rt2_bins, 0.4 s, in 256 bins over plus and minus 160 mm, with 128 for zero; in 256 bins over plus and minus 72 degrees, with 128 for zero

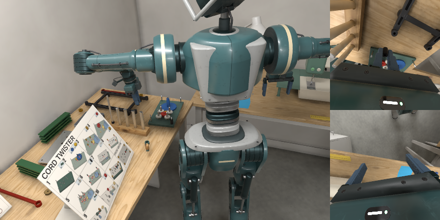R 273 -332 149, 0 0 -100, 0 100 0, 110. L 351 377 112, -4 -17 -99, 97 -25 1, 14. Base. Camera -903 210 869, 84 2 -55, -3 -100 -7

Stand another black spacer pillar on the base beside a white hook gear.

0 128 128 128 128 128 128 0 104 96 123 128 128 128 228 128 128 128
